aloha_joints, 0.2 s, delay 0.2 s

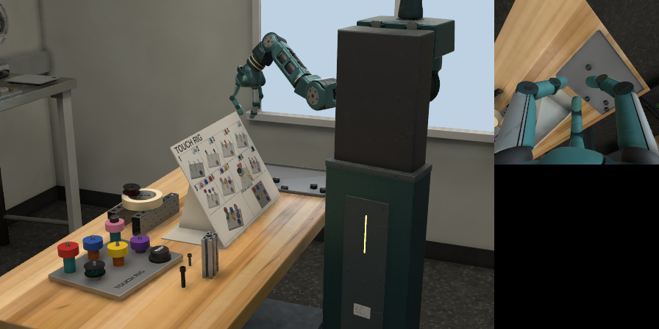R joints -72 71 54 27 -90 143, 232 621 227, 2 8 -100, 44 -89 -6, 36, tips 0 -26 152, 23 13 152, -23 13 152. Torso joints 576. Base. Camera -1640 -661 780, 78 54 -31, 57 -82 -1
[-1.250, 1.234, 0.951, 0.475, -1.562, 2.494, 0.24, 0.000, -0.026, 0.152, 0.023, 0.013, 0.152, -0.023, 0.013, 0.152, 0.576, 0.000, 0.000, 0.000]

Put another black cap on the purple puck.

[-1.210, 1.042, 1.022, 0.488, -1.523, 2.441, 0.24, 0.000, -0.026, 0.152, 0.023, 0.013, 0.152, -0.023, 0.013, 0.152, 0.576, 0.000, 0.000, 0.000]
